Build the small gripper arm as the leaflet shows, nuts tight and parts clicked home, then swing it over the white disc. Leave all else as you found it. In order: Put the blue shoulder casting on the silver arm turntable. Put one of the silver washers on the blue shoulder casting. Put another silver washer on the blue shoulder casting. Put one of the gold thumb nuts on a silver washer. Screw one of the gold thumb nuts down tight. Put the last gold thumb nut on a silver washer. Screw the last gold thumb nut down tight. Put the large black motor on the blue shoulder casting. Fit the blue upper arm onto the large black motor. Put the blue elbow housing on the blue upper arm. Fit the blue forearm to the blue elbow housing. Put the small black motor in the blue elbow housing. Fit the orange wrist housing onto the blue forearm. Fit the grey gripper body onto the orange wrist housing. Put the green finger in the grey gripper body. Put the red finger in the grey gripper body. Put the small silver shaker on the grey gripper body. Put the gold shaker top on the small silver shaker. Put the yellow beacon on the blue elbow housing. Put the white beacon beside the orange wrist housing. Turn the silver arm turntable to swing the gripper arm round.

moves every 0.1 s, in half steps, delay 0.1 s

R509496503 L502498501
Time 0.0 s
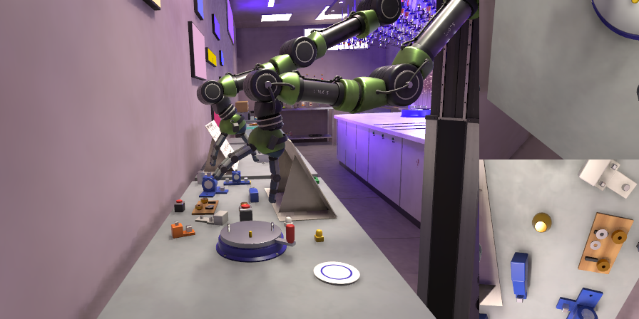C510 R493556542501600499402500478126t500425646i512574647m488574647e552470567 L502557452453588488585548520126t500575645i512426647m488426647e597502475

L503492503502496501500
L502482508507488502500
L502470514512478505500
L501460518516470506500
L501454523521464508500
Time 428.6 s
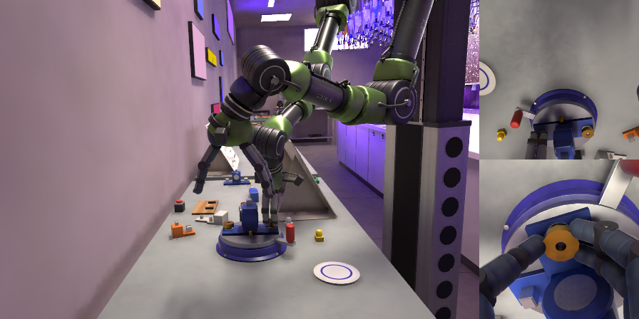C510 R518588480501600500472500404020t500481645i512517646m488519646e556495529 L493549420501600501404500529126t500575645i512426647m488426647e584512457

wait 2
Rt500505498i500496499m500496499
Rt500499500i500499500m500499500
Rt500498500i500501500m500501500
Rt500498500i500503500m500503500
R503498503t500497500i500504500m500504500
hold
Rt500499500
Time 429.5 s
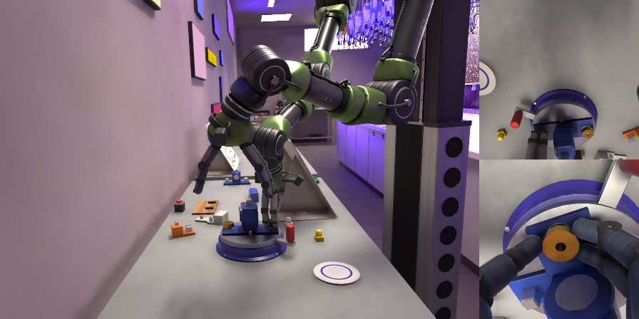C510 R519588480501600500471501404028t500477645i512521647m488523647e556495529 L494549420501600501404500529126t500575645i512426647m488426647e584512457

Rt500499500i500503500
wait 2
R501498504498492501500
R501498504498478501500
R501498504500462500500
R501496504500454500500
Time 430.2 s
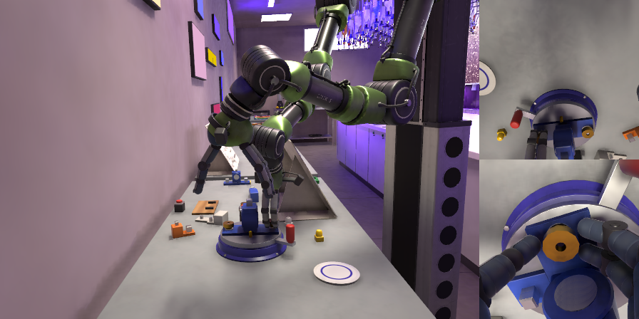C510 R519588480501600500475500403031t500476645i512523647m488523647e556496530 L493549420501600501404500529126t500575645i512426647m488426647e584512457

R501498504500450500500t500499500
R501498504500450500500
R501498502500450500500
R503498503500450500500
R501498502500450500500
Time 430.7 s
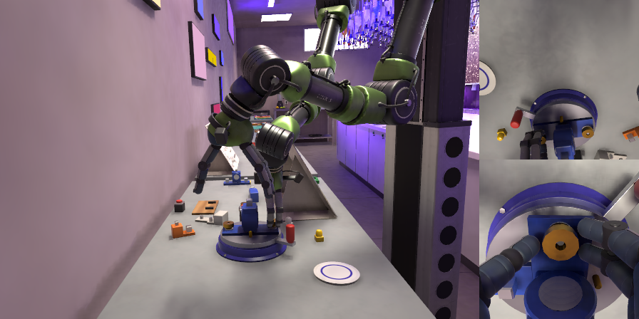C510 R518588480502600500509500400031t500475645i512523647m488523647e560499532 L494549420501600501404500529126t500575645i512426647m488426647e584512457

R501500504501450502500
R499500504501450502500
R501498504501450502500
R501498502500460500500
R501498502498474501500
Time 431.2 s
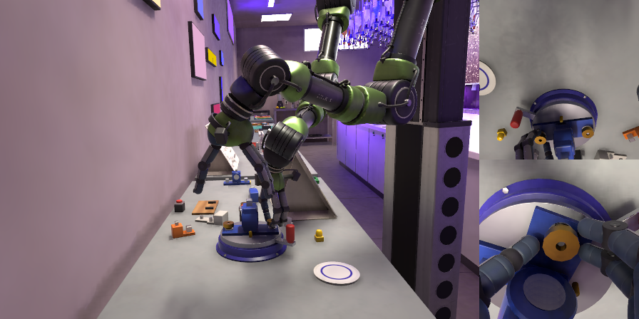C510 R518588480501600501546501411031t500475645i512523647m488523647e565504537 L494549420501600501404500529126t500575645i512426647m488426647e584512457

hold
hold
hold
hold
Rt500504500i500495500m500495500
hold
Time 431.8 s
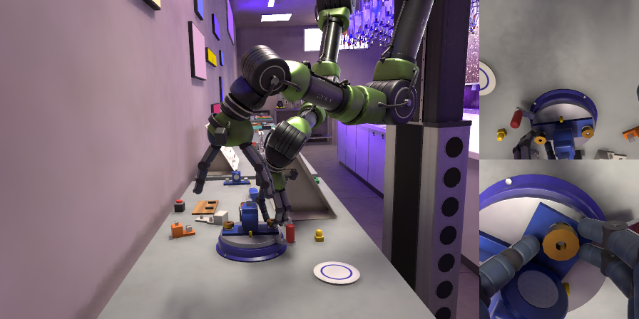C510 R518588480501600501553500415030t500476645i512523647m488523647e566505538 L493549420501600501404500529126t500575645i512426647m488426647e584511457

Rt500504500i500495500m500495500
Rt500504500i500495500m500499500
Rt500504500i500495500
Rt500501500i500499500m500499500
Rt500504498i500497498m500495498
Rt500507497i500494497m500492497
R503498503500508500500m500492498
R503498503500524500500
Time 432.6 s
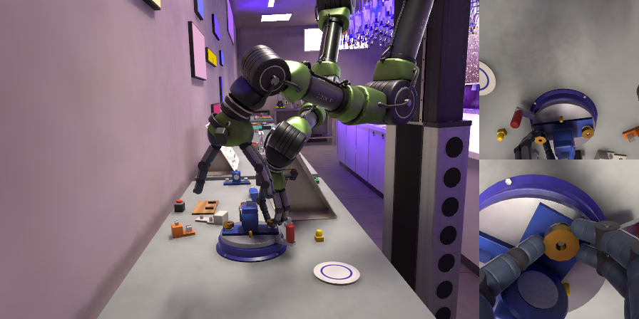C510 R518588480501600501553500415021t500481645i512517646m488519646e566505538 L493549420501600501404500529126t500575645i512426647m488426647e584512457

R502496501500538500500
R502496501500546500500t500507498
R502496501500550500500
R502496501500550500500i500494499m500493498
R503496503500550500500
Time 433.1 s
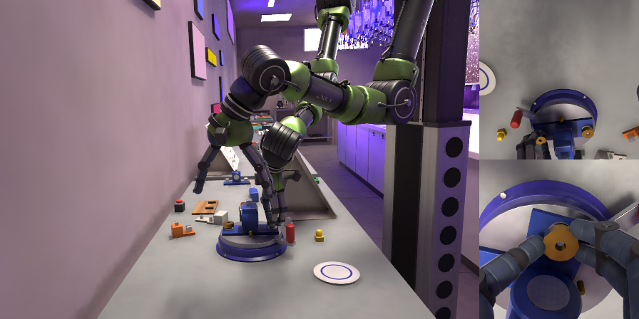C510 R518588480501600500524500403021t500480645i512517646m488519647e562501534 L493549420501600501404500529126t500575645i512426647m488426647e584512457

R503496503500550500500t500508497i500494498
R503498503500550500500m500493498
R503498503500550500500
R501498504500550500500t500508497m500492497
R501498504500550500500t500509497i500494498
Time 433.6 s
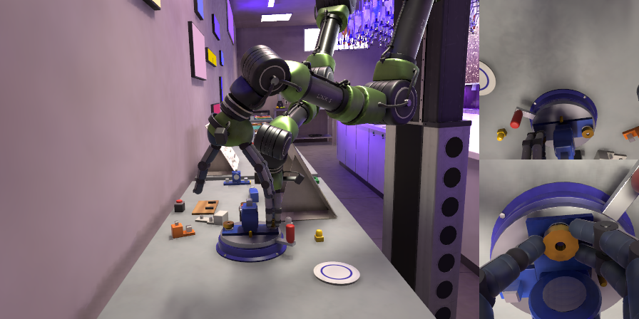C510 R518588480501600500489500401020t500481645i512517646m488519647e558497530 L493549420501600501404500529126t500575645i512426647m488426647e584512457

R501498504499542498500
Ri500493498
Rt500509497
R501498504500504500500
hold
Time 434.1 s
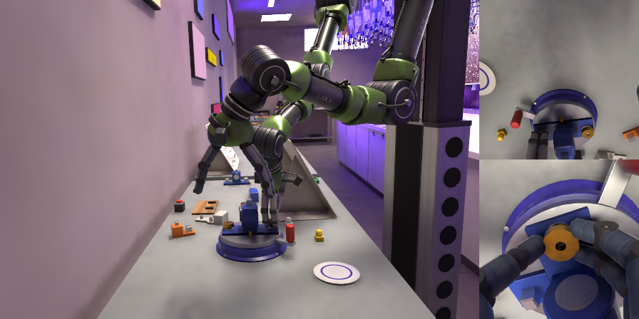C510 R518588480501600500471500404020t500481645i512517646m488519646e556495529 L494549420501600501404500529126t500575645i512426647m488426647e584512457

hold
Rt500507498i500494498m500494498
Rt500502499i500498499m500498499
Rt500499500i500501500m500501500
Rt500498500i500502500m500502500
Rt500497500i500503500m500503500
hold
Ri500502500
hold
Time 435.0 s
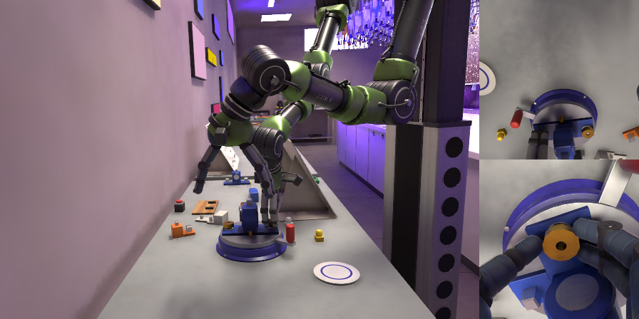C510 R518588480501600500471500404028t500477645i512521646m488522646e556495529 L493549420501600501404500529126t500575645i512426647m488426647e584512457

hold
Ri500502500
R503498503500498500500m500501500
R503498503500484500500t500499501i500502500
R503498503500468500500
R503496503500456500500
R502496501500452500500
R503498503500450500500
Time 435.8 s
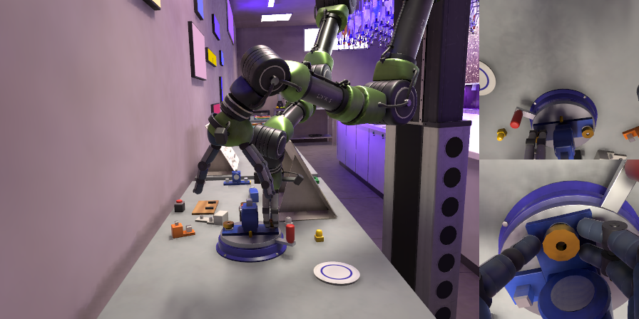C510 R518588480502600500484500401031t500476646i512523647m488523646e557496530 L493549420501600501404500529126t500575645i512426647m488426647e584512457

R503498503501450502500
R501498504501450502500
R501498504501450502500
R501498502500450500500
R501500504500452500500
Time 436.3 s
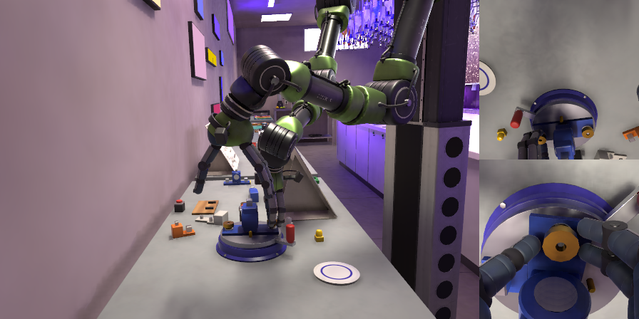C510 R518587480501600501523500403031t500476646i512523647m488523646e562501534 L494549420501600501404500529126t500575645i512426647m488426647e584512457

R501500502498452501500
R501500504498454501500
R501498502500466500500
hold
R501498502501492502500
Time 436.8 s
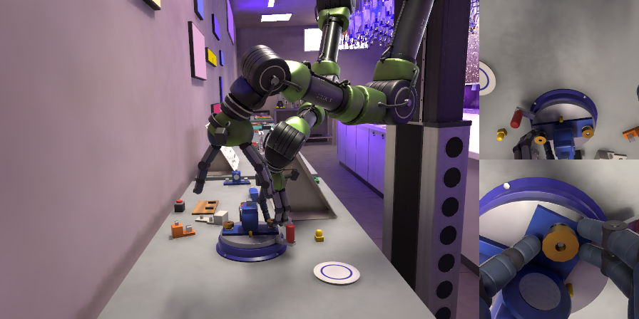C510 R518588480502600501551500414031t500476646i512523647m488523646e566504538 L494549420501600501404500529126t500575645i512426647m488426647e584512457

hold
hold
hold
Rt500505500i500495500m500495500
hold
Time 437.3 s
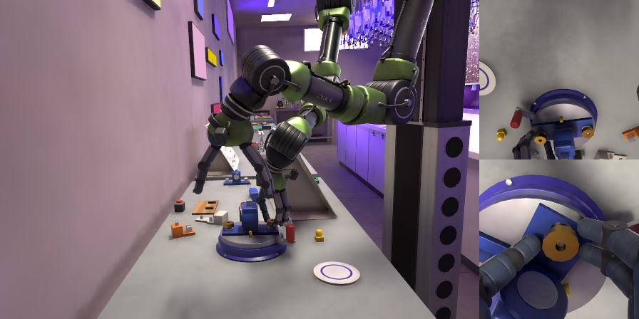C510 R518588480501600501553501415030t500476646i512523647m488523646e566504538 L493549420501600501404500529126t500575645i512426647m488426647e584511457

Rt500505500i500495500
Rt500501500i500495500m500501500
R502498501500508500500i500495500m500501500
R502498501498524501500t500502500i500499500m500499500
R502498501498538501500t500506498i500498499m500495499
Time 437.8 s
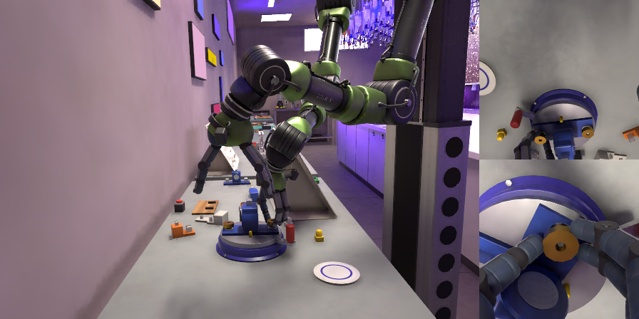C510 R518588480501600501551501414023t500479646i512517647m488521647e566504538 L494549420501600501404500529126t500575645i512426647m488426647e584512457

R501498502500546500500t500510497i500496498m500493498
R501498504500550500500t500507498i500498499m500496499
R501498502500550500500t500507498i500497499m500495499
R501498504500550500500t500507497i500495498
R501496504500550500500t500508497i500494498m500493498
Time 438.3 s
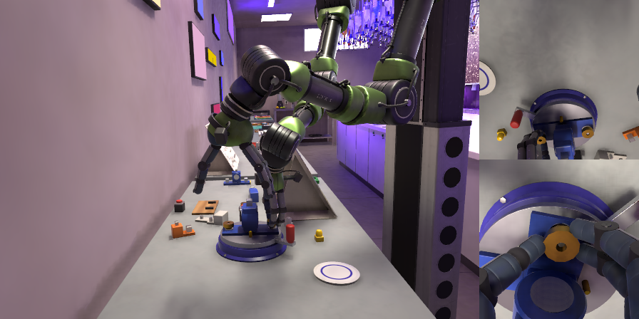C510 R518588480501600501521500402021t500481646i512517646m488520647e562501534 L493549420501600501404500529126t500575645i512426647m488426647e584512457

R501496504500550500500t500509497
R501496502500550500500t500510497i500493498m500492498
R501496502499550498500m500491497
R501496502499550498500t500510496i500492497
R501496502500542500500
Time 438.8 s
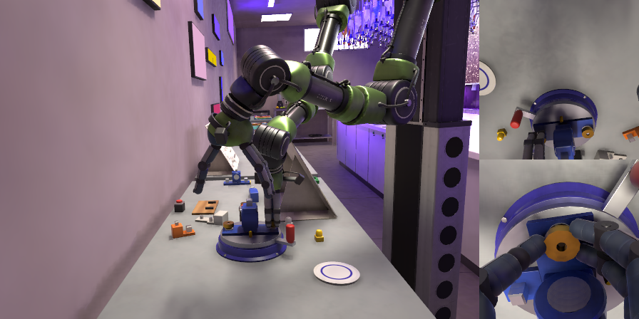C510 R519588480501600500482500402020t500481645i512517646m488520647e557496530 L494549420501600501404500529126t500575645i512426647m488426647e584512457

R501496502500526500500
hold
hold
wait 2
Rt500505498i500496499m500496499
Rt500500501i500499500m500499500
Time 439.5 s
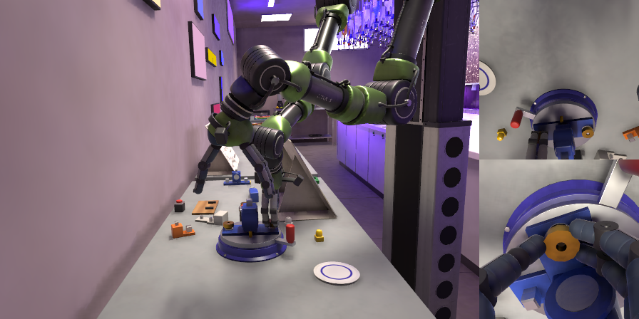C510 R518588480501600500471500404022t500480646i512517647m488520647e556495529 L494549420501600501404500529126t500575645i512426647m488426647e584512457

Rt500499500i500502500m500502500
Rt500498500i500503500m500503500
Rt500497499i500504500m500504500
Rm500503500
Rm500501500
Rt500499500i500502500
Rt500499500i500502500
hold
R503498503500492500500
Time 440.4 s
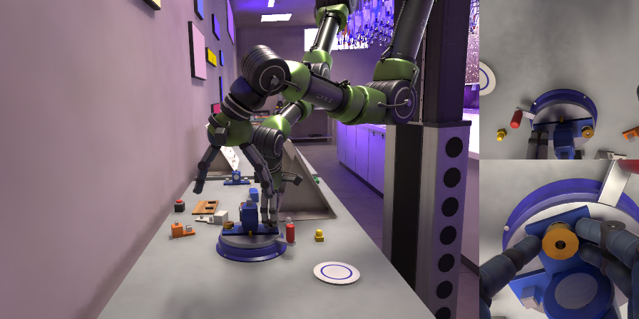C510 R518588480501600500471500404030t500476645i512522647m488524647e555495529 L493549420501600501404500529126t500575645i512426647m488426647e584512457

R503498503500478500500i500501500
R501498504500462500500
R501498504500454500500
R501498502498450501500
R503500503500450500500
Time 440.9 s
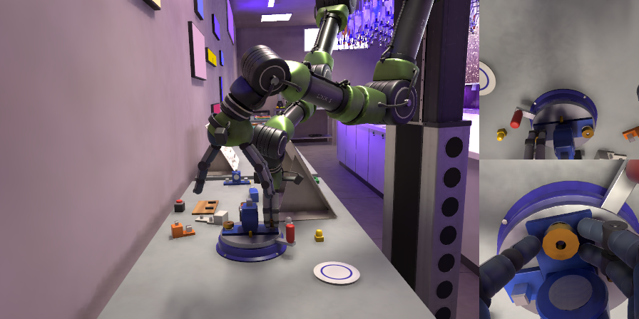C510 R518587480502600500491500400031t500476645i512523647m488524647e558497530 L493549420501600501404500529126t500575645i512426647m488426647e584512457

R503500503501450502500
R501500504501450502500
R501500504501450502500
R501498502500450500500
R501498504500450500500
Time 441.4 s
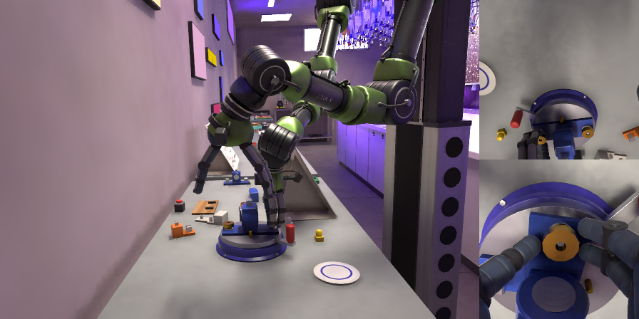C510 R518588480501600501523500403031t500476645i512523647m488524647e562500533 L494549420501600501404500529126t500575645i512426647m488426647e584512457

R501496502498450501500
R503498503498460501500
R502498501499474502500
hold
hold
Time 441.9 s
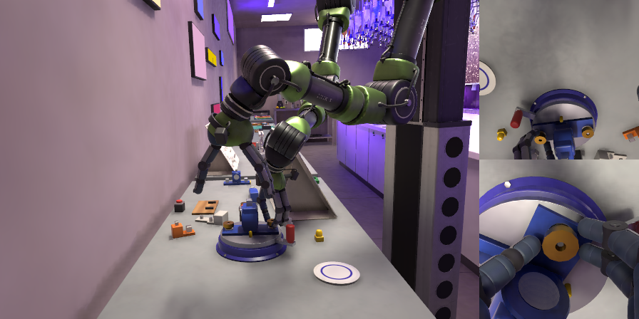C510 R518588480501600501553500415031t500476645i512523647m488524647e566504538 L494549420501600501404500529126t500575645i512426647m488426647e584511457

R501498504500500500500
hold
R501498504t500503501i500496500m500495500
Rt500504501i500495500
Rt500504500i500495500m500495500
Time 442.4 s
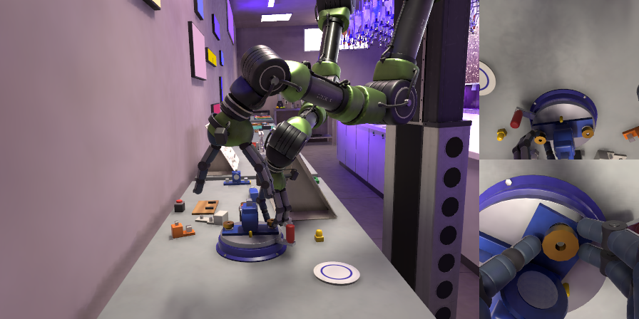C510 R518588480501600501553500415026t500478646i512521647m488521647e566505538 L493549420501600501404500529126t500575645i512426647m488426647e584511457

Rt500506500i500495500m500499500
R501498502500502500500t500501500i500495500
R502498501500516500500i500495500
R502498501500532500500t500504499i500498499m500496499
R502498501500544500500t500509497i500496498m500493498
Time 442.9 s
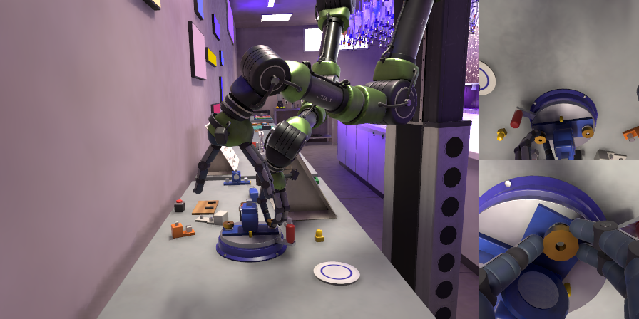C510 R518588480501600501549500413023t500479646i512517647m488521647e566504538 L494549420501600501404500529126t500575645i512426647m488426647e584512457

R501498502500548500500
R502500501500548500500t500509497i500496498
R502498501500550500500t500510497i500495498m500493498
R501498502500550500500t500511496i500494498m500492498
R501500504500550500500
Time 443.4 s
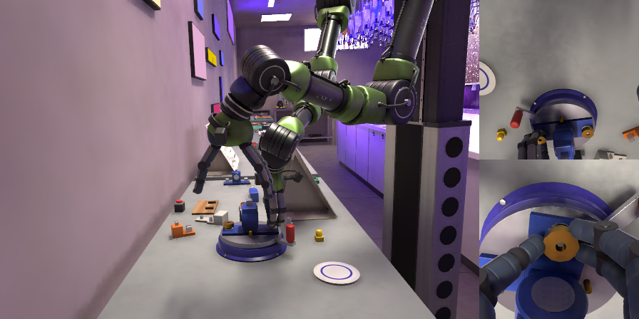C510 R519588480501600501514500401020t500481646i512516646m488519647e561499532 L493549420501600501404500529126t500575645i512426647m488426647e584512457

R501498504500550500500t500512495i500493497m500491497
R501498504500550500500
R501498504500550500500t500511496
R501496504500548500500i500492498
R503496503500534500500
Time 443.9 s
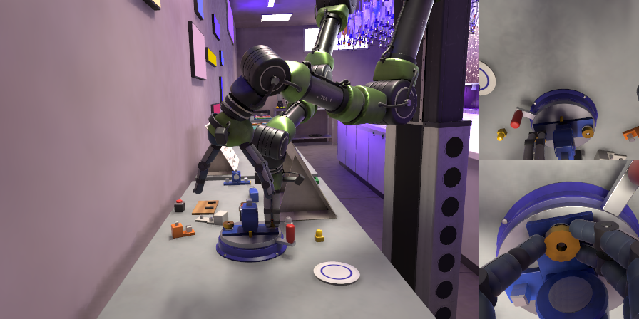C510 R519588480501600500479500402020t500482645i512517646m488519647e557496529 L494549420501600501404500529126t500575645i512426647m488426647e584512457

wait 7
R501496504
hold
hold
Rt500505499i500496499m500495499
Rt500499500i500499500m500499500
Rt500499500i500501500m500501500
Rt500498500i500503500m500503500
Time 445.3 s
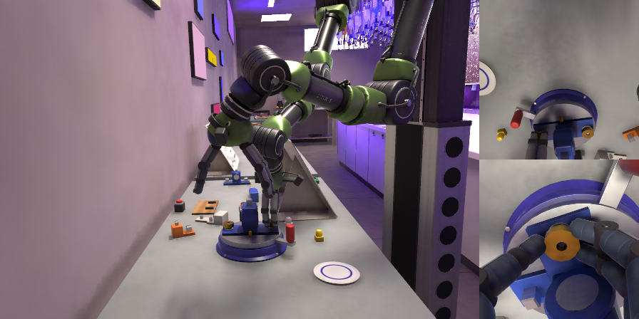C510 R519588480501600500471501404022t500480646i512517647m488520647e556495529 L494549420501600501404500529126t500575645i512426647m488426647e584512457

Rt500497500i500504500m500504500
hold
Ri500503500
Rm500500499
Rt500499500i500502500
Rt500499500
Rt500499500
Rt500499500
R501498504498492501500
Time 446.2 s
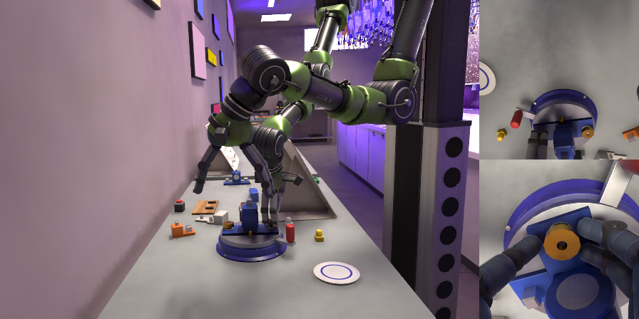C510 R519588480501600500471501404030t500476646i512523647m488524646e556495529 L493549420501600501404500529126t500575645i512426647m488426647e584512457

R501498504498478501500
R501498504500464500500
R503498503500454500500
R502498501500450500500
R502498501500450500500
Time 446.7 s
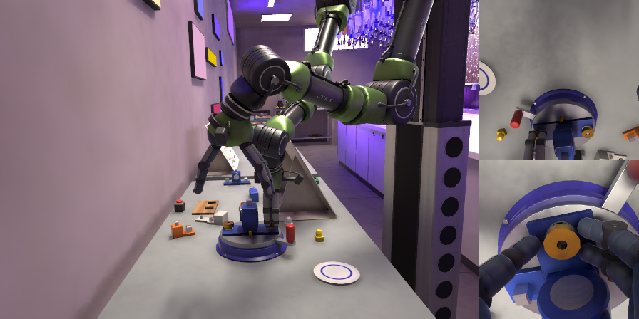C510 R519587480501600500491500400031t500476646i512523647m488524646e559498531 L493549420501600501404500529126t500575645i512426647m488426647e584512457

R501498502500450500500
R502500506500450500500
R501498504500450500500
R503498503501450502500
R502498501501450502500
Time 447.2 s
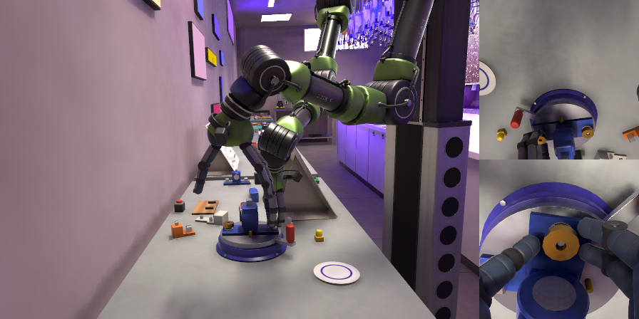C510 R518588480502600501523500403031t500476646i512523647m488524646e562501534 L493549420501600501404500529126t500575645i512426647m488426647e584512457

R501498504501450502500
R501498502498460501500
R501498502498474501500
hold
hold
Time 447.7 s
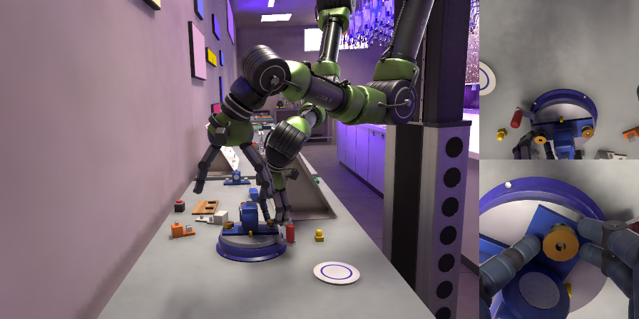C510 R518587480501600501552500415031t500476646i512523647m488524646e566505538 L494549420501600501404500529126t500575645i512426647m488426647e584511457

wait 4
R501500504
hold
hold
hold
Rt500505500i500495500m500497501
Ri500494500m500496501
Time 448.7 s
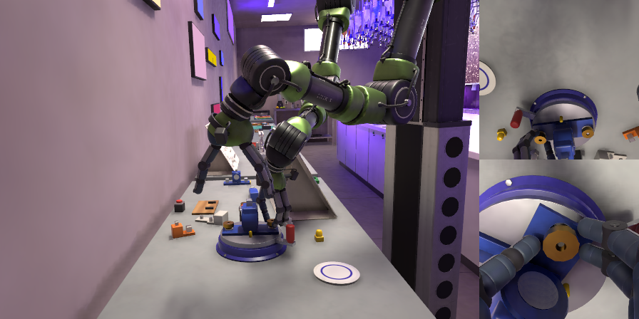C510 R518588480501600501553500415031t500476646i512523647m488524646e566505538 L493549420501600501404500529126t500575645i512426647m488426647e584512457

Rt500505500i500494500m500495500
Rt500506500i500494500m500494500
R502498501500502500500t500501500i500494500m500499500
R502498501500516500500t500503499i500498499m500497499
R503500503500532500500t500507497i500495498m500494498
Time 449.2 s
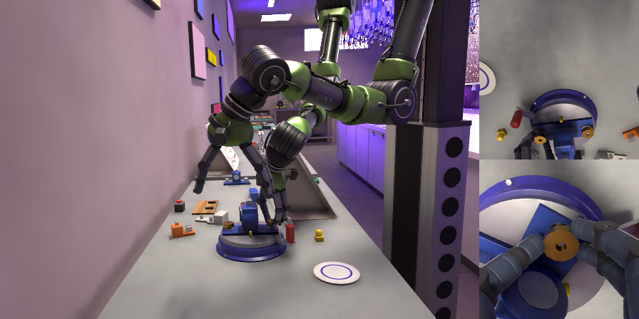C510 R518588480501600501552500415022t500480646i512517648m488521648e566504538 L494549420501600501404500529126t500575645i512426647m488426647e584511457

R501500504500544500500t500512496i500493497m500491497
R501498504500548500500t500512495i500492497m500491497
R503498503500550500500t500512496m500490497
R502496501500550500500i500492497
R502496501500550500500
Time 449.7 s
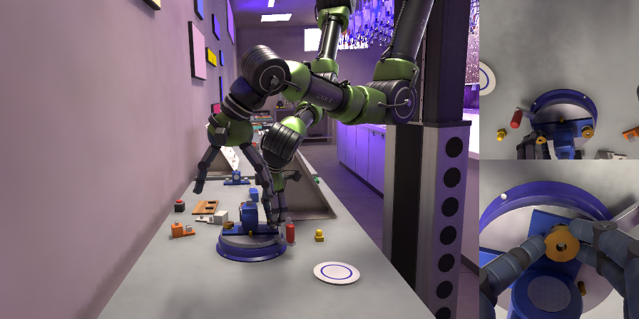C510 R519588480501600500524500403020t500481645i512516647m488520647e562501534 L493549420501600501404500529126t500575645i512426647m488426647e584512457

R502496501500550500500
R502498501500550500500
R501498502500550500500
R501496502500550500500
R501496502500548500500
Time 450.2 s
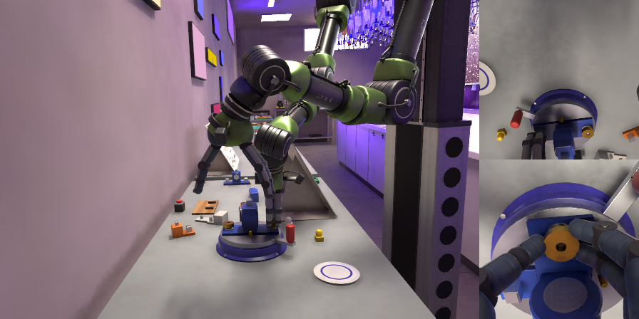C510 R519588480501600500492500400020t500481645i512516647m488519647e558497531 L493549420501600501404500529126t500575645i512426647m488426647e584512457

R501496502499534498500
hold
hold
R501496504500502500500
hold
